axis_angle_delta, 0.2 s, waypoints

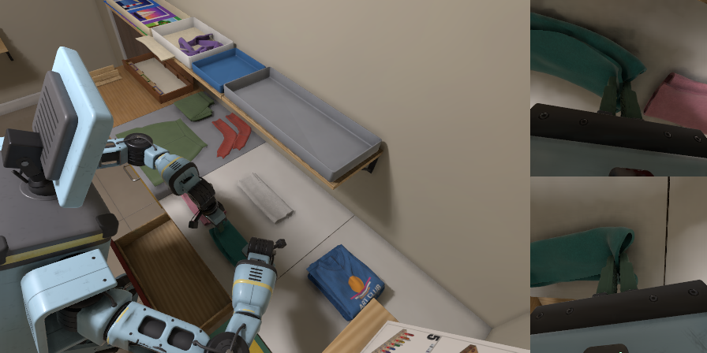R 506 -311 817, 12 20 -97, 8 -98 -19, 6. L 490 -103 817, 14 -17 -97, -6 98 -18, 8. Base. Camera 201 -669 1831, 44 49 -75, 77 -64 3

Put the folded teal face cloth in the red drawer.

right position: 0.0 0.0 0.0; rotation: 0.92 0.20 -0.33 0.1; gripper: 0.4
left position: -0.1 0.0 0.0; gripper: 0.4
base: 0.0 0.0 0.0
